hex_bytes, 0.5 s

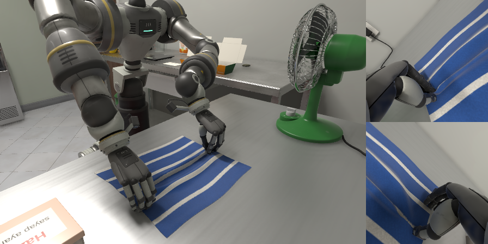R -98 364 406, 1 100 -1, 72 -1 -70, 45, tips 12 10 104, 18 67 105, 4 67 105, -10 67 102, -23 68 92. L 75 363 594, 2 100 -2, -72 3 70, 0, tips 13 -29 105, 18 -39 105, 3 -38 105, -10 -38 102, -23 -40 92. Camera 1227, 0 42 91, 100 1 0

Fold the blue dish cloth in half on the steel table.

7FF7AB7FE7CD80B8028D08119297F68017797F37FF7BB7F97FF7BD7FF7FD7D8800800800800800800800FFF800800800800800800800800800800800800800800800
